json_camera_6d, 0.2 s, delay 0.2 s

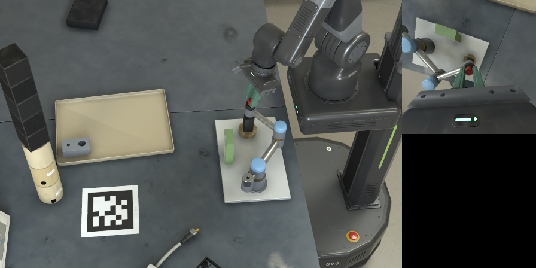R 147 -99 1893, -17 67 72, -46 -70 54, 17. Base. Camera 2353, 1 -61 -79
{"arm": {"position": [0.147, -0.099, 1.893], "rotation": [-0.869, 0.244, -0.430, -0.465, -0.701, 0.542], "gripper": 0.017}, "base": [0.000, 0.000, 0.000]}

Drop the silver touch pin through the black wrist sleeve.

{"arm": {"position": [0.146, -0.099, 1.894], "rotation": [-0.869, 0.244, -0.430, -0.464, -0.701, 0.542], "gripper": 0.034}, "base": [0.000, 0.000, 0.000]}
